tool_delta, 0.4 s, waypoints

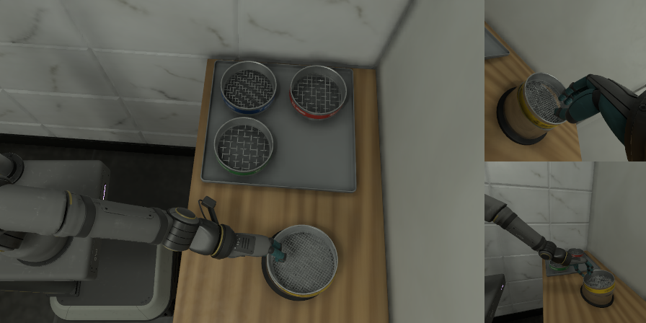R 56 811 99, 40 91 -14, 90 -41 -13, 17, tips 12 27 104, 19 54 106, 2 58 106. Camera 943, 0 94 35, 100 0 0

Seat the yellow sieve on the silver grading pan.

R487492510487505462518t500489501i499509500m501506500
